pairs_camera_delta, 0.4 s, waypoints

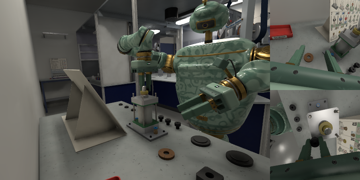R 45 -4 614, 4 98 18, -81 14 -58, 22. L 141 60 411, -87 45 19, 12 -18 98, 57. Base. Camera 1125, -5 -98 -18

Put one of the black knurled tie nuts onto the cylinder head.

R: position x=+0 y=+2 z=+0 rotation rx=+2.2 ry=+54.3 rz=+9.4 grip=-22 | L: position x=+0 y=+0 z=+0
